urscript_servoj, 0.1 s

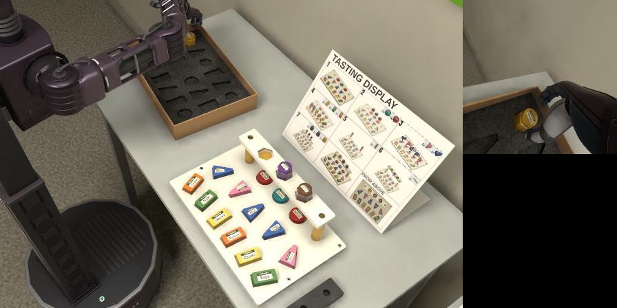R joints 86 4 -100 60 62 -53 54, 637 78 80, 0 0 -100, 97 25 0, 51, tips 12 8 104, 20 71 105, 5 71 105, -8 34 56, -18 33 50. Torso joints 692. Base. Camera -208 -1017 1119, 43 45 -78, 72 -69 0
servoj([1.4957, 0.0688, -1.7475, 1.0456, 1.0774, -0.9314, 0.9447])
rq_move(95)
set_thumb([0.012, 0.008, 0.104])
set_index([0.020, 0.071, 0.105])
set_middle([0.005, 0.071, 0.105])
set_ring([-0.008, 0.034, 0.056])
set_little([-0.018, 0.033, 0.050])
set_torso([0.692])
set_base([0.000, 0.000, 0.0000])

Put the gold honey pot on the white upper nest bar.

servoj([1.4728, 0.0611, -1.7522, 1.0253, 1.0624, -0.9133, 0.9448])
rq_move(105)
set_thumb([0.012, 0.012, 0.104])
set_index([0.020, 0.069, 0.105])
set_middle([0.005, 0.070, 0.105])
set_ring([-0.008, 0.033, 0.056])
set_little([-0.018, 0.033, 0.049])
set_base([0.000, 0.000, -0.0004])
